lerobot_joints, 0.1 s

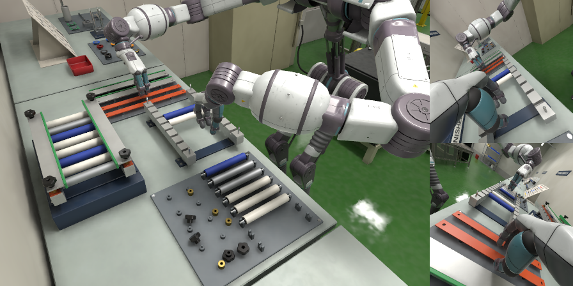R joints 71 55 -47 84 104 -81 -72, 706 -347 52, 1 4 -100, 0 100 4, 32, tips 22 32 153, 33 84 154, 9 85 154. L joints 89 50 -72 108 97 -64 -38, 628 92 111, 0 0 -100, -1 100 0, 26, tips 21 -35 153, 33 -81 155, 9 -81 155. Torso joints 483. Base. Camera 1034 774 723, -40 -64 -66, -85 53 0
{"right_j1.pos": 70.8, "right_j2.pos": 54.5, "right_j3.pos": -46.5, "right_j4.pos": 83.7, "right_j5.pos": 103.5, "right_j6.pos": -81.1, "right_j7.pos": -72.4, "right_grip.pos": 27, "right_thumb_x.pos": 21.6, "right_thumb_y.pos": 32.0, "right_thumb_z.pos": 152.8, "right_index_x.pos": 33.4, "right_index_y.pos": 84.1, "right_index_z.pos": 154.0, "right_middle_x.pos": 8.9, "right_middle_y.pos": 84.6, "right_middle_z.pos": 154.1, "left_j1.pos": 89.2, "left_j2.pos": 49.7, "left_j3.pos": -72.3, "left_j4.pos": 108.4, "left_j5.pos": 97.4, "left_j6.pos": -63.5, "left_j7.pos": -37.8, "left_grip.pos": 22, "left_thumb_x.pos": 20.7, "left_thumb_y.pos": -34.8, "left_thumb_z.pos": 152.8, "left_index_x.pos": 33.3, "left_index_y.pos": -81.3, "left_index_z.pos": 155.0, "left_middle_x.pos": 9.0, "left_middle_y.pos": -80.8, "left_middle_z.pos": 154.6, "t1.pos": 483.5, "forward.pos": 0.0, "left.pos": 0.0, "turn_left.pos": 0.0}

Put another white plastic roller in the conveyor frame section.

{"right_j1.pos": 70.9, "right_j2.pos": 54.5, "right_j3.pos": -46.5, "right_j4.pos": 83.8, "right_j5.pos": 103.5, "right_j6.pos": -81.2, "right_j7.pos": -72.3, "right_grip.pos": 27, "right_thumb_x.pos": 21.7, "right_thumb_y.pos": 31.6, "right_thumb_z.pos": 152.9, "right_index_x.pos": 33.4, "right_index_y.pos": 84.3, "right_index_z.pos": 154.1, "right_middle_x.pos": 8.9, "right_middle_y.pos": 84.8, "right_middle_z.pos": 154.2, "left_j1.pos": 86.8, "left_j2.pos": 55.5, "left_j3.pos": -69.7, "left_j4.pos": 107.7, "left_j5.pos": 103.6, "left_j6.pos": -63.0, "left_j7.pos": -46.1, "left_grip.pos": 22, "left_thumb_x.pos": 20.8, "left_thumb_y.pos": -34.3, "left_thumb_z.pos": 153.0, "left_index_x.pos": 33.2, "left_index_y.pos": -81.2, "left_index_z.pos": 155.0, "left_middle_x.pos": 8.9, "left_middle_y.pos": -80.8, "left_middle_z.pos": 154.6, "t1.pos": 482.9, "forward.pos": -0.1, "left.pos": 0.0, "turn_left.pos": 0.0}
